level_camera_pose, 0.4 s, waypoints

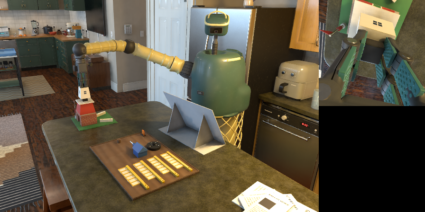R -519 509 1748, 0 100 0, 50 0 -87, 26. Base. Camera 797, 0 36 93, 100 0 0
R370627687500600500550500413026 B500500500

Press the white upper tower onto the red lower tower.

R369628688500600500551500414000
